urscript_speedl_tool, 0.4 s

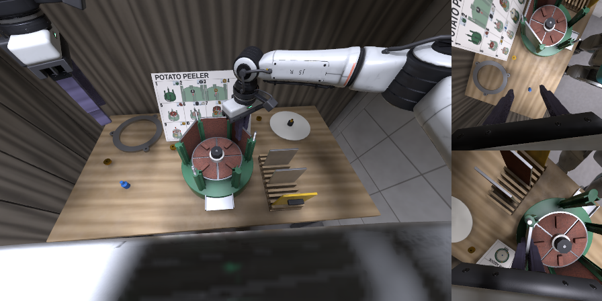R 55 439 364, 0 100 0, -83 0 -56, 7. L -312 254 294, 0 100 0, 56 0 -83, 70. Base. Head -3 56. Camera 599, 0 83 56, 100 0 0

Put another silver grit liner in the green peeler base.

speedl(in_tool([0.000, 0.000, 0.000, 0.00, 0.00, 0.00]), a=5) # right
rq_move(219) # right
speedl(in_tool([0.000, 0.000, 0.000, 0.00, 0.00, 0.00]), a=5) # left
rq_move(116) # left
set_base([0.000, 0.000, 0.000])
set_head([0.00, 0.00])
